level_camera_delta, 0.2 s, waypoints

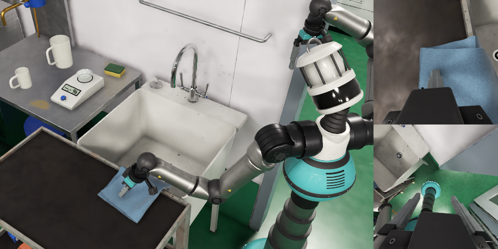R 464 785 1190, 0 100 0, 97 0 24, 80. L -189 1177 876, -44 89 9, 51 16 84, 0. Camera 2072, 3 68 73, 100 -4 0

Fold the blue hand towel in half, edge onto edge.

R500500500 L493501492500500500500
